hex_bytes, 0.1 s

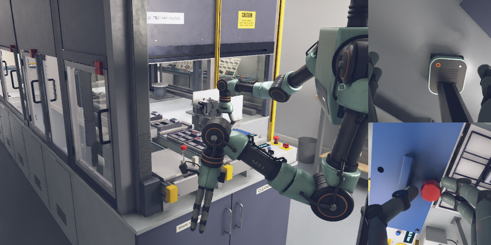R 214 514 1611, 0 100 0, -85 0 52, 30, tips 0 -24 146, 12 23 146, -12 23 147. L 54 488 772, -13 99 3, 25 0 97, 126, tips 0 75 145, 12 -74 147, -12 -74 147. Base. Camera 798, 0 29 96, 100 0 0

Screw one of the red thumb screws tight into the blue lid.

80080080080280157DC33800800800800800800800800800800800800800800800000800800800800800800800800800800800800
